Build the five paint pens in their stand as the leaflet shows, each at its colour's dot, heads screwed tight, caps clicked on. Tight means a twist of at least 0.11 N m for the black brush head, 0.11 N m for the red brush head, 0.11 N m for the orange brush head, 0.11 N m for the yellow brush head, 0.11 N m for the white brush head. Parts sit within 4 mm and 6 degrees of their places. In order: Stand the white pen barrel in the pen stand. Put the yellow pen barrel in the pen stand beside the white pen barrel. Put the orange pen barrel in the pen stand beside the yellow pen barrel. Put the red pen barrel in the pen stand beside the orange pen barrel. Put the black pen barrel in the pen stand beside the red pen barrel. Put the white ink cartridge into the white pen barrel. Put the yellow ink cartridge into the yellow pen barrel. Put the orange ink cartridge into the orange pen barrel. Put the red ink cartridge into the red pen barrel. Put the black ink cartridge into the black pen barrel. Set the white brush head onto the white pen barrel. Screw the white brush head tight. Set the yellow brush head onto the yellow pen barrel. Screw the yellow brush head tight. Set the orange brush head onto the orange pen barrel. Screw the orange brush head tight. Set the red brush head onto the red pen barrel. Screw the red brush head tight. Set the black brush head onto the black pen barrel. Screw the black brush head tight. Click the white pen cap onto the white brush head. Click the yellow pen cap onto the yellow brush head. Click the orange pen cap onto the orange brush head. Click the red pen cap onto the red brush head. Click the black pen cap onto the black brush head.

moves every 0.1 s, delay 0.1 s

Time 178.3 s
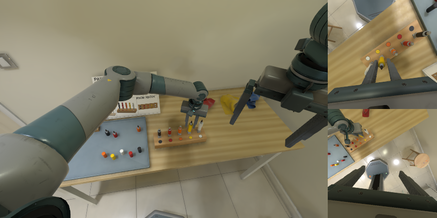C548 R569582304500600500586500450128e649533286 L542672371500600499400500497033e465575347

L499499498500423500500e500505498
L498499499500427500500
L498498500500434500500
L498498500500453500500
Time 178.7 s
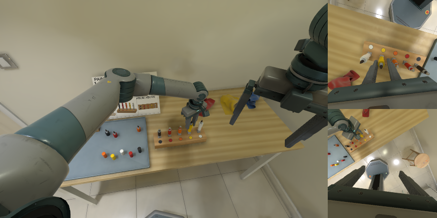C548 R569583304500600499586500450128e649533286 L542672371500600499427500432033e465577347

L498499499500473500466
hold
L499500498501500500500
L499500498500522500500e503497500
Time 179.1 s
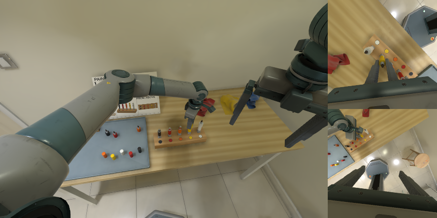C548 R569583304500600499586500450128e649533286 L542672371500600500452500412023e464578346

L499500499500546500500
L499500499500564500500
L499500499500572500500e505497500
L499500498499576500500
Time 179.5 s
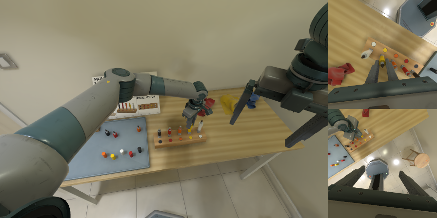C548 R569582304500600500586500450128e649533286 L542671371500600500417501444023e465576347

L498500498499577500500
L498500498499578501500e504497499
L498500498499578501500
L498500497499578501500
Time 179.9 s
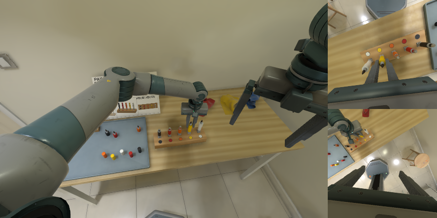C548 R569583304500600499586500450128e649533286 L542672372501600500403501525023e465575347

L498500497499578501500e506497499
L497500497500577501500
L497500497500577501500
L497500497500578502500e506498499
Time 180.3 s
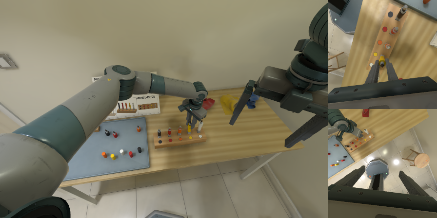C548 R569583304500600499586500450128e649533286 L542672371501600501464500593023e465574347

L497500498500578502500
L497500498499578502500
L497500498499578502500e507498499
L497499498499578502500
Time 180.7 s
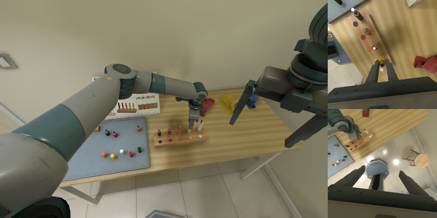C548 R569583304500600499586500450128e649533286 L542672371500600501547499588023e465573347

L497499497500578501500
L496499497500578501500e505498500
L496499497500578501500
L497499498499577502500
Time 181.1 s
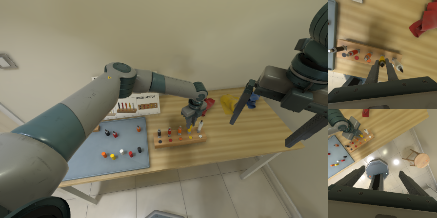C548 R569582304500600499586500450128e649533286 L542672371501600502594498533023e465572348

L497499498499577502500
L497499498499577502500e507501498
L497499497500575502500
L497499497500570502500
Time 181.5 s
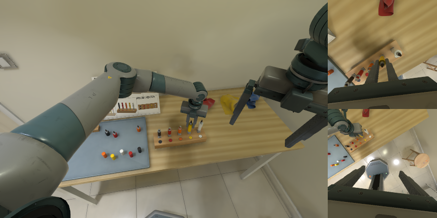C548 R569582304500600499586500450128e649533286 L542672371502600501587499451023e465572348

L497499497500552502500
L497500498499531502500
hold
hold
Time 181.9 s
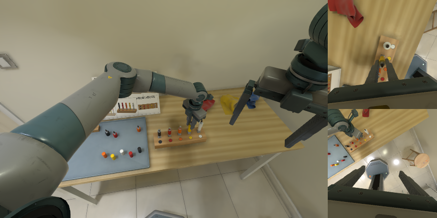C548 R569583304500600499586500450128e649533286 L542672371502600501549500413023e466572348

hold
hold
L497499498499499501514
L497499497499495501510e504500499
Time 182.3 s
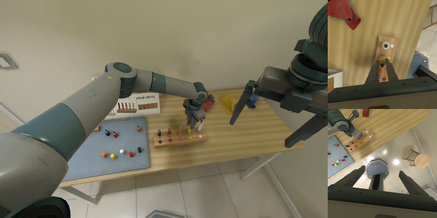C548 R569583304500600499586500450128e649533286 L542672371501600501548500412026e466572348

L498499498500475501500
L499498499500453501500e505500499
L499499500500435500500
L499499500500427500500e503502499
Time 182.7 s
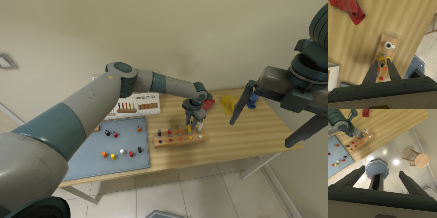C548 R569582304500600499586500450128e649533286 L542672371500600500578500438033e466572348

L499499500500424500500
L499499499500423500500
L499499499500423500500e503502499
L498499499500422500500
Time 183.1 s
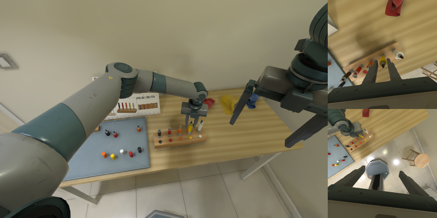C548 R569582304500600499586500450128e649533286 L542672371500600500600500506033e466573347

L499499500500422500500
L499499499500422500500e502504499
L499499499500423500500
L499499499500423500500
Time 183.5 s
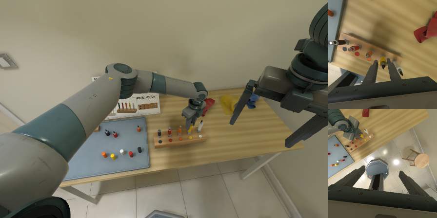C548 R569582304500600499586500450128e649533286 L542672371500600500561500579033e466573347

L499499499500423500500e503503499
L499499499500423500500
L499498499500423500500
L498499499500422500500e503505499
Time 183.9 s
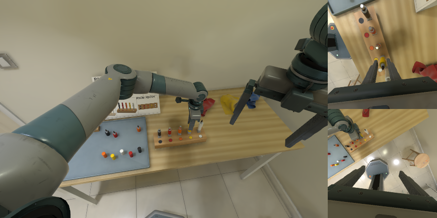C548 R569582304500600500586500450128e649533286 L542672371500600500481500598033e466574347

L498499499500422500500
L498499499500422500500
L499499499500423500500e501506498
L499499499500423500500
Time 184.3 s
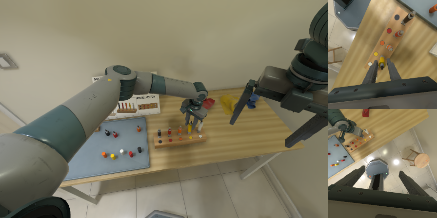C548 R569582304500600499586500450128e649533286 L542672371500600500413500550033e465575347

L499499499500424500500e503503499
L499499499500432500500
L498498499500443500500
L499498499500462500500
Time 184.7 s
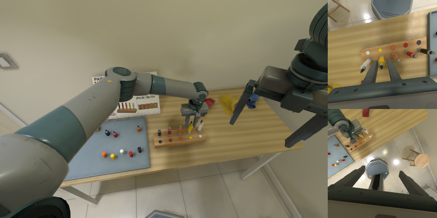C548 R569582304500600499586500450128e649533286 L542672371500600499404500473033e465576347

L498499499500479500466
L499499499500492500500
L499499499500503499500
L498499499500525500500
